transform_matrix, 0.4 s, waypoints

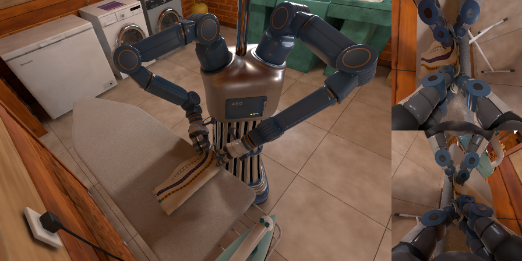R 380 -201 909, 86 22 -45, 50 -50 71, 0, tips 0 -7 117, 17 8 120, -16 9 120. L 439 -136 907, 7 -79 -61, -50 50 -70, 0, tips 0 7 117, 17 -9 120, -16 -10 121. Camera 911 -173 1586, -68 -7 -73, 1 100 -10
right matrix: 0.069 0.498 0.864 0.380 0.838 -0.499 0.221 -0.201 0.541 0.709 -0.452 0.909; gripper: 0.000; thumb: 0.000 -0.007 0.117; index: 0.017 0.008 0.120; middle: -0.016 0.009 0.120
left matrix: -0.861 -0.503 0.073 0.439 -0.360 0.503 -0.786 -0.136 0.359 -0.703 -0.614 0.907; gripper: 0.000; thumb: 0.000 0.007 0.117; index: 0.017 -0.009 0.120; middle: -0.016 -0.010 0.121

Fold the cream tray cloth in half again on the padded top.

right matrix: 0.184 0.611 0.770 0.398 0.725 -0.613 0.313 -0.219 0.663 0.501 -0.556 0.951; thumb: 0.000 0.001 0.112; index: 0.015 0.002 0.117; middle: -0.015 0.003 0.117
left matrix: -0.791 -0.610 -0.049 0.459 -0.433 0.615 -0.659 -0.157 0.433 -0.500 -0.750 0.952; thumb: 0.000 -0.001 0.113; index: 0.016 -0.005 0.118; middle: -0.015 -0.005 0.118
